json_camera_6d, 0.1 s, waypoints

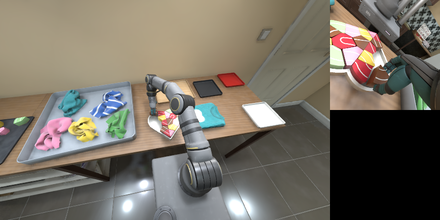R -74 10 769, 1 62 78, -3 78 -62, 38, tips 13 12 104, 18 64 105, 4 62 105. Base. Head -10 52. Camera 678, 0 -62 -79
{"arm": {"position": [-0.074, 0.010, 0.769], "rotation": [1.000, 0.020, -0.023, -0.030, 0.784, -0.620], "gripper": 0.038, "thumb": [0.013, 0.012, 0.104], "index": [0.018, 0.064, 0.105], "middle": [0.004, 0.062, 0.105]}, "base": [0.000, 0.000, 0.000], "head": [-0.175, 0.907]}

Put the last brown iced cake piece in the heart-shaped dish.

{"arm": {"position": [-0.073, 0.014, 0.775], "rotation": [0.999, 0.027, -0.038, -0.044, 0.786, -0.617], "gripper": 0.024, "thumb": [0.014, 0.018, 0.104], "index": [0.018, 0.061, 0.104], "middle": [0.004, 0.061, 0.105]}, "base": [0.000, 0.000, 0.000], "head": [-0.176, 0.906]}
